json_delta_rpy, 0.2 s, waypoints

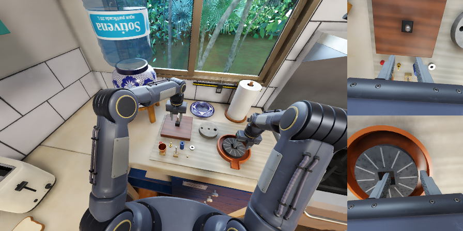R 479 -346 55, 0 0 -100, -9 -100 0, 60. L 556 51 167, 0 0 -100, -8 -100 0, 40. Base. Camera 55 8 695, 70 8 -71, 12 -99 0

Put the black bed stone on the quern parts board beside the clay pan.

{"right": {"position": {"x": 1.0, "y": -0.6, "z": -5.9}}, "left": {"position": {"x": -0.2, "y": -0.1, "z": 0.1}}}
